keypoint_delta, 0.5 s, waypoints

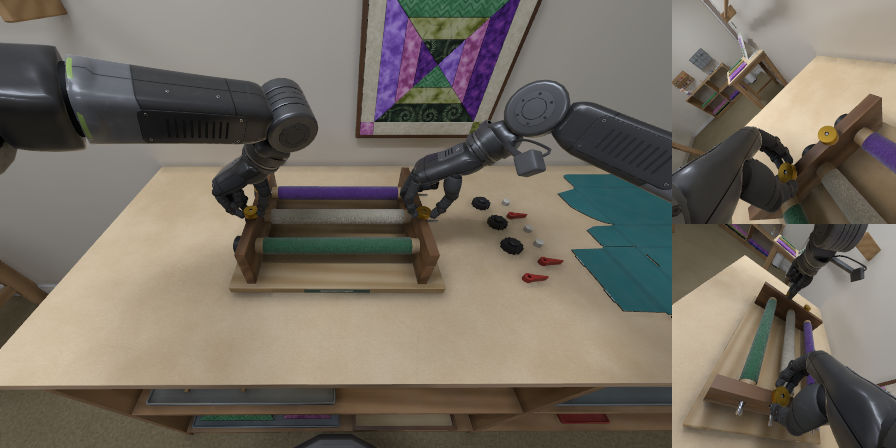R 173 332 372, 1 100 0, -96 1 27, 20, tips 16 29 124, 24 64 125, 5 65 125, -10 43 56, -22 41 51. L -167 332 373, 0 100 0, 99 0 -16, 20, tips 16 -29 124, 24 -64 125, 7 -64 125, -10 -43 56, -22 -42 51. Base. Head 0 36. Camera 462, 0 70 71, 100 0 0

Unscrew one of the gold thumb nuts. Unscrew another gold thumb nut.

R501500502504499515492499482t500498500i500501500m499501500r500500500l501499501 L501499501501500517494499483t500501500i500499500m500499500r500500500l500500500 B500500500
